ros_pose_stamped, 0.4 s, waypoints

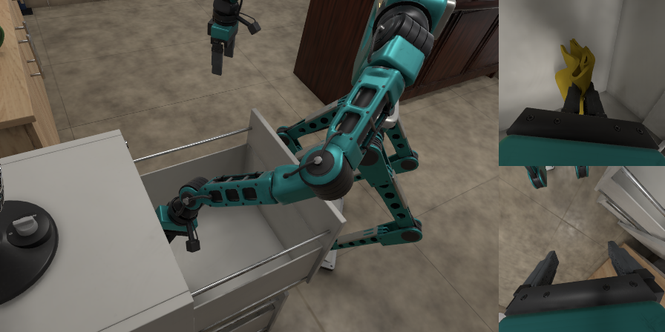R 469 62 750, 0 0 -100, 0 100 0, 94. L 457 553 508, 40 25 -88, 75 47 47, 13. Camera 195 942 1326, 11 -66 -74, -95 -28 11
right_pose: {position: {x: 0.4686, y: 0.0625, z: 0.7501}, orientation: {x: 0.000, y: -1.000, z: 0.000, w: 0.001}}
right_gripper: {position: 0.0940}
left_pose: {position: {x: 0.4575, y: 0.5531, z: 0.5085}, orientation: {x: 0.469, y: 0.849, z: 0.213, w: 0.119}}
left_gripper: {position: 0.0133}

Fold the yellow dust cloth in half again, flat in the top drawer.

right_pose: {position: {x: 0.4686, y: 0.0625, z: 0.7501}, orientation: {x: 0.000, y: -1.000, z: 0.000, w: 0.000}}
left_pose: {position: {x: 0.4564, y: 0.5527, z: 0.5156}, orientation: {x: 0.469, y: 0.849, z: 0.212, w: 0.119}}
left_gripper: {position: 0.0117}
